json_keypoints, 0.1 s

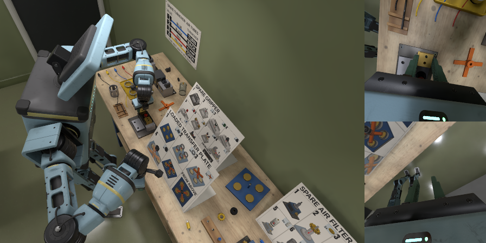R 325 -346 171, 0 0 -100, 0 -100 0, 31. L 323 161 81, -12 26 -96, 91 42 0, 34. Base. Camera 399 -783 1170, 11 61 -79, 99 -10 6
{"right": {"points": [325.2, -346.5, 290.6, 325.0, -320.7, 170.7, 324.9, -371.8, 170.6]}, "left": {"points": [338.0, 130.4, 195.8, 347.8, 172.7, 80.7, 299.1, 150.0, 80.8]}, "base": [0.0, 0.0, 0.000]}

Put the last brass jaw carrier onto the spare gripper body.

{"right": {"points": [325.0, -347.0, 290.8, 325.0, -321.0, 170.9, 324.9, -372.2, 170.7]}, "left": {"points": [338.0, 129.2, 196.1, 344.1, 168.6, 80.8, 304.3, 150.1, 80.8]}, "base": [0.1, 0.0, 0.000]}
